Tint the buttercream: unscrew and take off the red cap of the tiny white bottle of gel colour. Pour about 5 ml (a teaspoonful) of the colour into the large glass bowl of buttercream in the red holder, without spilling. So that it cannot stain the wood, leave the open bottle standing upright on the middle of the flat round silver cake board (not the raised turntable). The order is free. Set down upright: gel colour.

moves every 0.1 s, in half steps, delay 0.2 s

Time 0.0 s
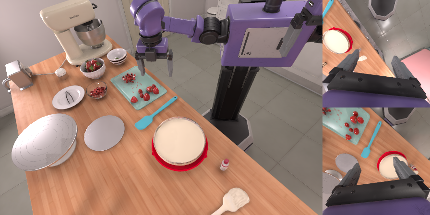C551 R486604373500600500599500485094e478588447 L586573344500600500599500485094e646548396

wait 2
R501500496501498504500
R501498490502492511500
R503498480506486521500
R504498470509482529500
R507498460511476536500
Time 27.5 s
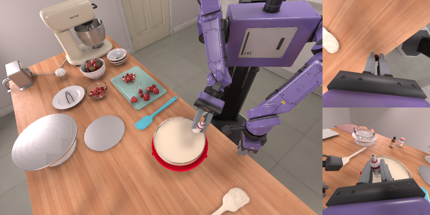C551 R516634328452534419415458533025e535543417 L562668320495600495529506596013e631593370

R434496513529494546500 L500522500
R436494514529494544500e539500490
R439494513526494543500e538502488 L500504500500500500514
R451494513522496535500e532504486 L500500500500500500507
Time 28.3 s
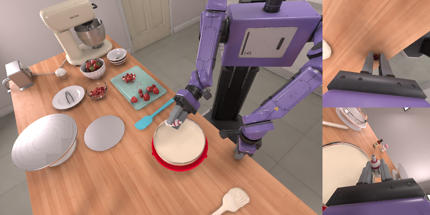C551 R496632333441531425447415506025e546543414 L562674320495600495529507595035e630596370

L500500500500500500505
R502498501
hold
hold
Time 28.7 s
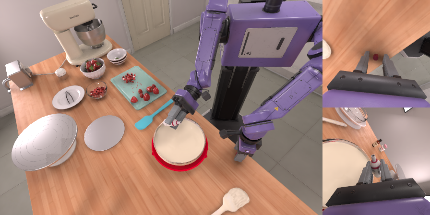C551 R495632333441531426448415506025e546543414 L562674320495600495529507595040e630596370

hold
hold
Re484498503
R500500500e447498513
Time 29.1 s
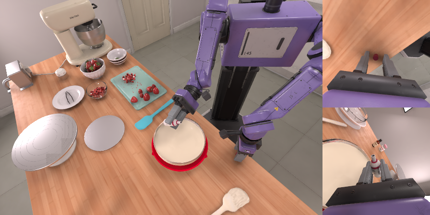C551 R495632333441531426448415506025e546543414 L562674320495600495529507595040e630596370

Re409500524
Re388508531
Re383516534
Re385528534
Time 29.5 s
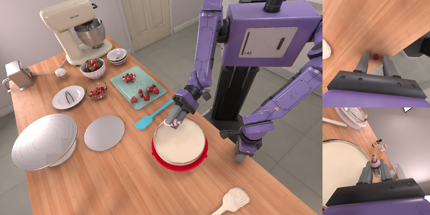C551 R495632332441531426448415506025e533543418 L562674320495600495529507595040e630596370

Re386538535
Re391548534
Re395556534
Re400566533
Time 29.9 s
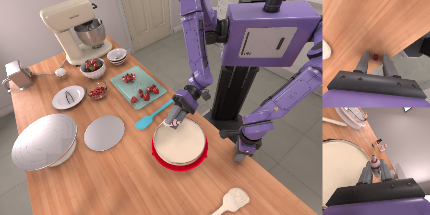C551 R495632332441531426448415506025e512549424 L562674320495600495529507595040e630596370

Re407574531
Re413582532
Re423588528
Re431592527
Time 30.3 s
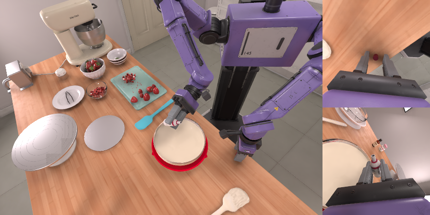C551 R495632333441531426448415506025e494562430 L562674320495600495529507595040e630596370

Re440594526
Re450594523
Re459592520
Re469584517
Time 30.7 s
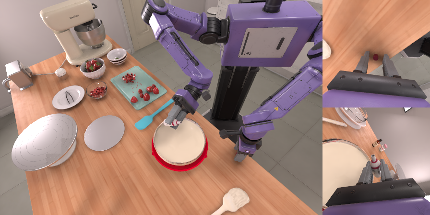C551 R495632332441531426448415506025e483579435 L562674320495600495529507595040e630596370

Re476578515
R500498500502498505500e483560511 L500496500
R496492501516492520500e489534513 L502482501
R494484500531484540500 L504464501
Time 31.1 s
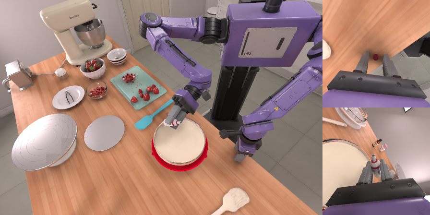C551 R495632332441531426448415506025e478593438 L562674320495600495529507595040e630596370

R492474497548476559500 L517440506502504501500
R493468496555472574500 L532420511503506499500e540436495
R496462492552472588500 L554410516503510497500e561420494
R503462491545474596500 L571412520504514495500e575416496
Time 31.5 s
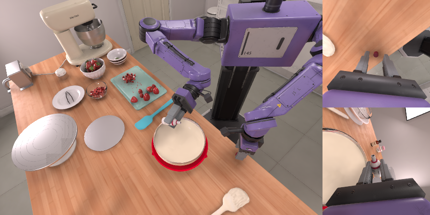C551 R494629332440531426474405482025e478593439 L564666320495600495530506595040e634588370

R510460489539478602500 L585414525504516495500e585416499
R517460489536484603500 L588416526506518496500
R520466490533490600500 L588420526506516496500
R522470491531496593500 L581426523506516494500
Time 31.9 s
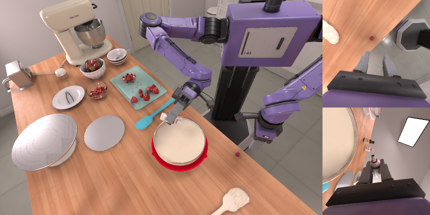C551 R494622330438515423536418456025e481585435 L576650324497600496538504592040e649573370

R522478493528500579500 L563444520504512495500
R519482494524504565500 L542462512503508497500
R516490495519504549500 L521480507503504497500
R512494496513504536500e535470466 L508492503
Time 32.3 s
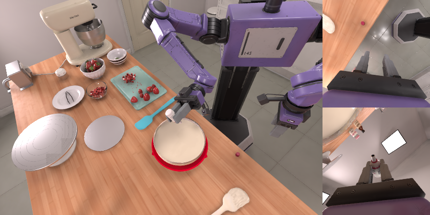C551 R498616329438494422573460445025e491570425 L590638328499600499547502588040e660564373

R507498498507502522500
R500500500502502507500
R495502502496500488500
R492504504491498476500
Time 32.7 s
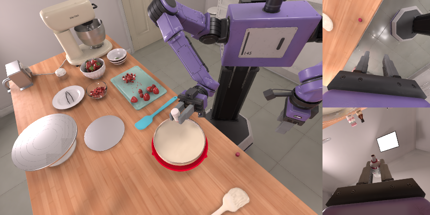C551 R500615328438486422579481441025e496566420 L592636329500600500548500588040e661563373

R492504504490496469500
R490506503489496471500
R493502502492498480500
R498500499498498493500
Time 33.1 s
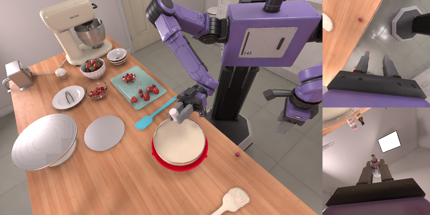C551 R499616329438492422575467443025e491570424 L592636329500600500548500588040e661563373

R505496498505500510500
R510494497509502524500
R511494498510504531500
R511496498510504531500e529478472
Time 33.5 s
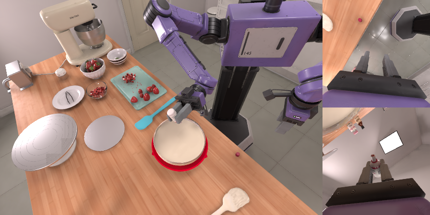C551 R499616329438493422575465444025e492570424 L591636329500600500548500588040e661563373

Re518488483
hold
R495500502496498488500
R492502504491498476500
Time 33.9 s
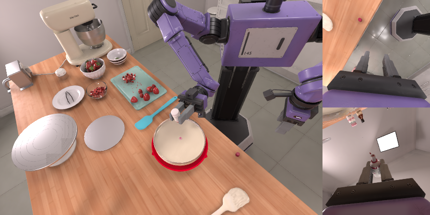C551 R500615328438487422578481441025e496567420 L592636329500600500548500588040e661564373

R490504505488496468500
R490506503489496471500
R493504502494498481500
R497500501498500493500
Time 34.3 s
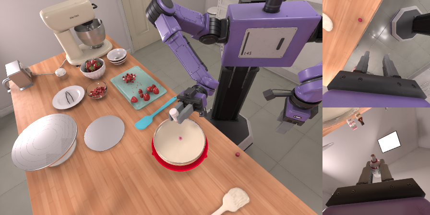C551 R499616329438491422575467443025e491570424 L592636329500600500548500588040e661564373

R504496499505500510500
R510494497509502524500
R512494496510504531500e527476469
R511496498510504531500
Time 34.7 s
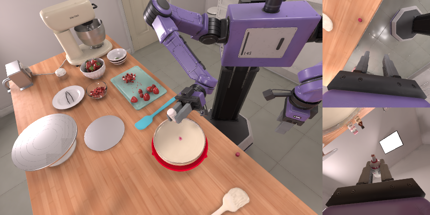C551 R499616329438493422575465444025e491570424 L592636329500600500548500588040e661564373

R507496498508502520500
R502498501502500507500
R495500502496500488500
R492504504491498476500
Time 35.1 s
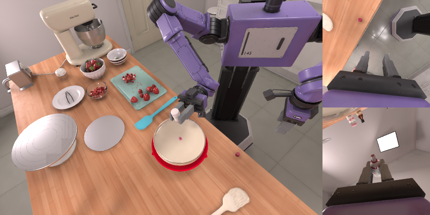C551 R500615328438487422579481441025e495567420 L592636328500600500548500588040e661563373

R490506503490498469500
R490506503489496471500
R493502502492498480500
R497500501498498495500
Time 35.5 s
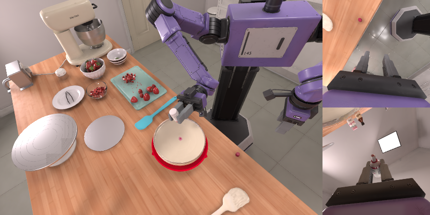C551 R499616329438492422575467443025e491571424 L592636329500600500548500588040e661563373

R504496499502500511500
R510496497509502524500
R512494496510504531500
R512494496511504529500
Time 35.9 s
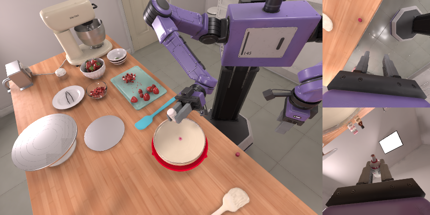C551 R499616329438492422575465444025e491570424 L591636329500600500548500588040e661563373

R507496498508502520500
R502498501502502505500
R495502502496500488500e483514511
R492504504491498476500
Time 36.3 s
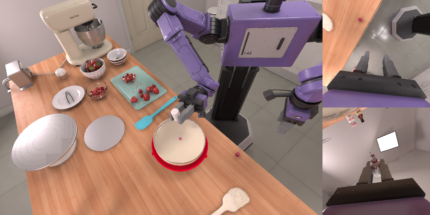C551 R500615328438487422579481441025e496566420 L592636329500600500548500588040e661563373

R490506503490496469500
R490504503489496471500
R495502502492498480500
R499500502498498495500
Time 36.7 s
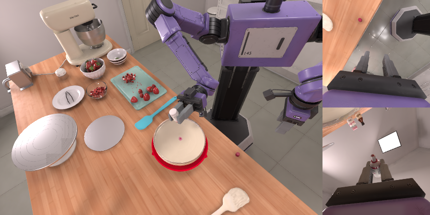C551 R499616328438492422575467443025e490571424 L592636329500600500548500588040e661563373

R504498499504500512500
R507494498509502524500
R510494495510504531500
R510494497511504529500
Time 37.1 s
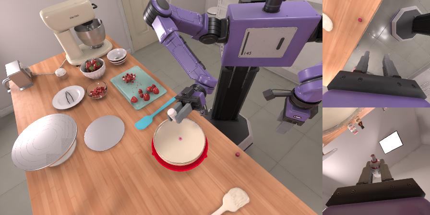C551 R499616329438492422575465444025e491570424 L592636329500600500548500588040e661563373

R507496498508502520500
R504498501502502507500
R497502503495500490500
R492504504491498476500e471526524
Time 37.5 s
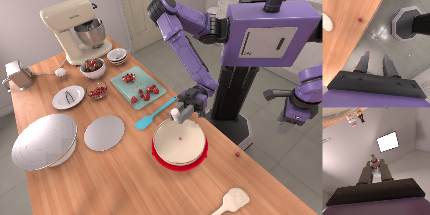C551 R500615328438487422579481441025e496566420 L592636329500600500548500588040e661563373

R490506503490496469500
R490504503490496469500
R493502502492498480500
R498500499496498492500
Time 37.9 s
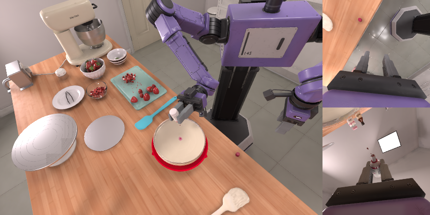C551 R499616329438492422575467443025e490571425 L592636329500600500548500588040e661564373

R505498498502500511500
R507496498507502522500
R507496498506502519500
hold
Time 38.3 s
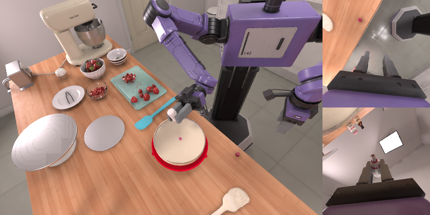C551 R499616329438492422575465444025e491570424 L592636329500600500548500588040e661564373

hold
hold
hold
R504498499504502512500
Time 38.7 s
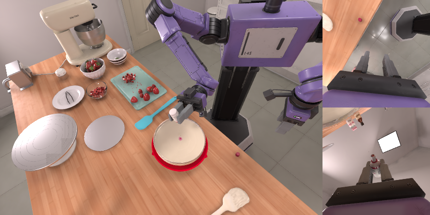C551 R499616328438490422577471443025e492569423 L592636329500600500548500588040e661564373

R509496499509502522500
R507496498508502520500
hold
R497500501497500490500
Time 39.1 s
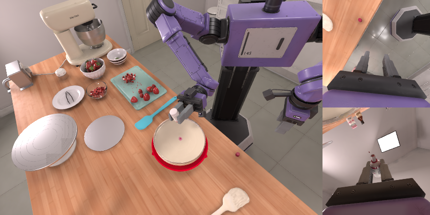C551 R500615328439487422578479442025e495567420 L592636329500600500548500588040e661564373

R492504504491498478500
R490504505488498468500
R490506503490496469500e464532530
R493502502493498478500e473526523
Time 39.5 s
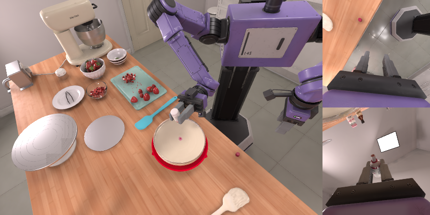C551 R499616328438490422577472442025e493569423 L592636329500600500548500588040e661564373

R497500501496498492500
R503498499503500510500
R507496498509502524500
R511494498512504532500
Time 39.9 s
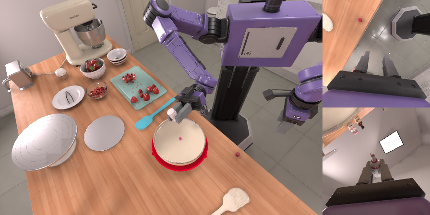C551 R498616329438493422574461445025e490572425 L591636329500600500548500588040e661563373

R511494498510504531500
R510496497507502522500
R503498499504502508500
R497502501497500490500
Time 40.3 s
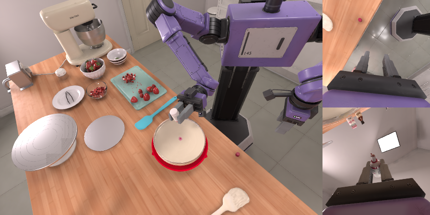C551 R500615328438487422578479441025e495567420 L592636329500600500548500588040e661563373

R492504504491498476500
R490504505488496468500
R490504505490496469500
R493502502492498480500
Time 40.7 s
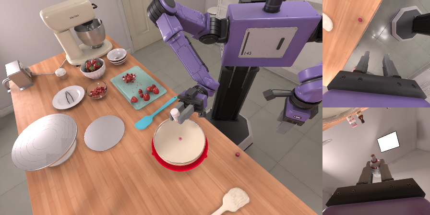C551 R500616328438490422577472442025e492569423 L592636329500600500548500588040e661563373

hold
R505498498503500510500
R510496497509502522500e517486482
R511494498510502531500
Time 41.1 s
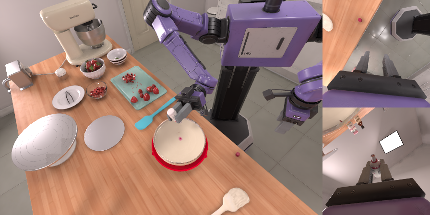C551 R498616329438493422574461444025e490571425 L591636329500600500548500588040e661563373

R510494497510504531500
R507496498507502522500
R503498499504502508500
R497502503497500490500
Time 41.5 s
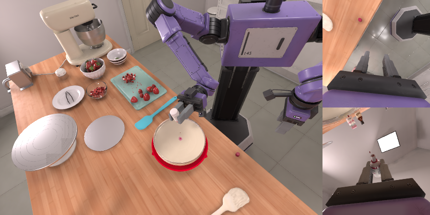C551 R500615328438487422578479441025e495567420 L592636329500600500548500588040e661563373

R492504504491498476500
R490506505490496469500
R490504503490496469500
R493502502492498480500
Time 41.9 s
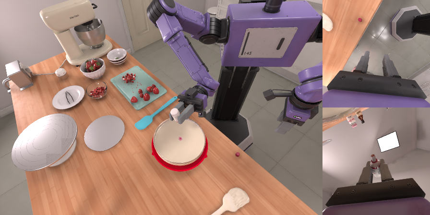C551 R499616328438490422577472442025e492569423 L592636329500600500548500588040e661563373

hold
R504498499503500510500
R509496499507502522500
R511494498510502531500
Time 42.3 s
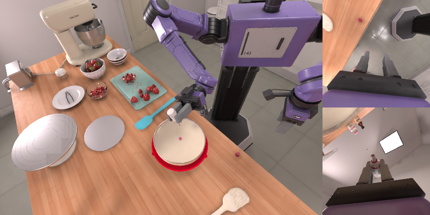C551 R498616329438494422574461444025e490571425 L591636329500600500548500588040e661563373

R510494497510504531500e531476471
R507496498509504522500e520486479
R504498499503502510500
R497502501497500490500
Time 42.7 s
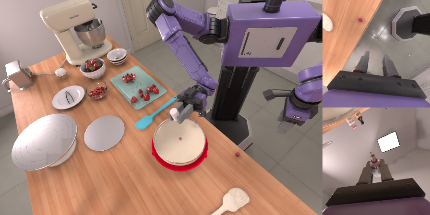C551 R500615328438487422578479441025e495567420 L592636329500600500548500588040e661564373

R493504502491496476500
R488504504490496469500
R490504505490496469500
R493502502492498480500
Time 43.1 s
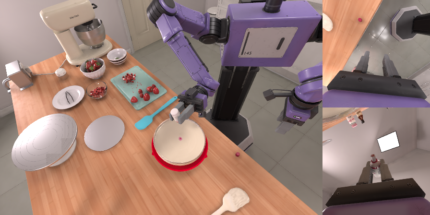C551 R500616328438490422577472442025e492570423 L592636329500600500548500588040e661563373

hold
R505498498503500510500
R509496499507502522500
R511494498510504531500
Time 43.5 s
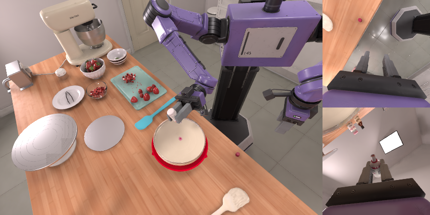C551 R498616329438494422574461445025e490571425 L591636329500600500548500588040e661563373

R510494497510504531500
R507496498509504522500
R504498499504502508500
R497502503497500490500e485512512
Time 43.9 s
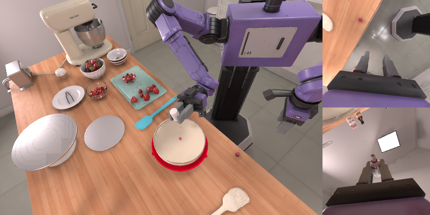C551 R500615328438487422578479441025e496566420 L592636329500600500548500588040e661563373

R492504504491496476500
R488506504490496469500
R490504503489496471500
R493502502492498480500
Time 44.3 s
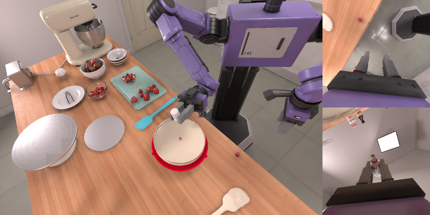C551 R499616328438490422577472442025e492570423 L592636329500600500548500588040e661564373

R500500500
R504498499503500510500
R507496498507502522500
R510494497510504531500
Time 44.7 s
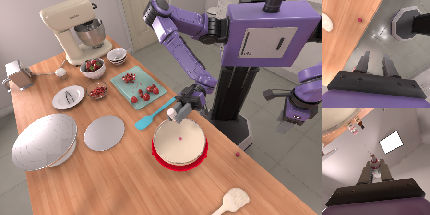C551 R498616329438494422574461445025e490571425 L592636329500600500548500588040e661564373

R510494497510504531500
R510496497509502522500
R504498499504502508500
R497500503497500490500
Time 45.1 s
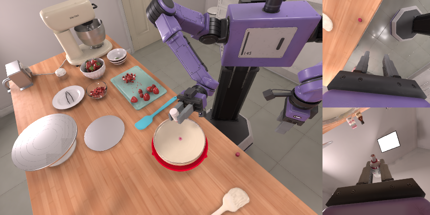C551 R500615328438487422578479441025e495567420 L592636329500600500548500588040e661564373

R492504504491498478500e469524523
R490504503490496469500
R490506503490496469500
R493504502493498478500
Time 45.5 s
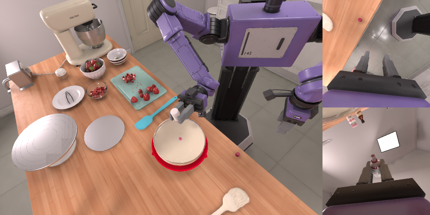C551 R500616328438490422577472442025e492570423 L592636329500600500548500588040e661563373

R497502501496500492500
R504496499503500510500
R507494498507500522500
R507496498506502519500
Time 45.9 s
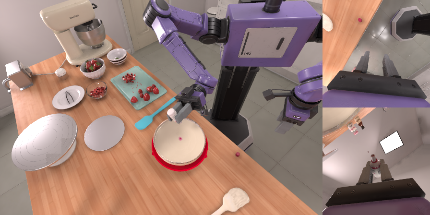C551 R498616329438494422574462444025e490572425 L591636329500600500548500588040e661563373

hold
hold
hold
hold
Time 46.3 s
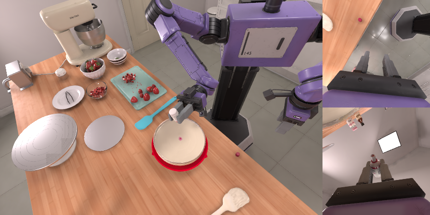C551 R499616328438490422576471443025e492569423 L592636329500600500548500588040e661563373

hold
hold
hold
hold
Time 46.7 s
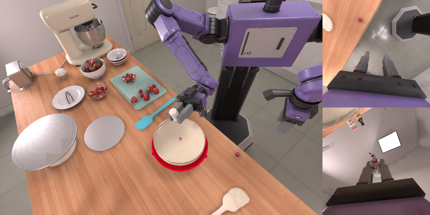C551 R499616328438490422576471443025e492569423 L592636329500600500548500588040e661563373

hold
hold
hold
hold
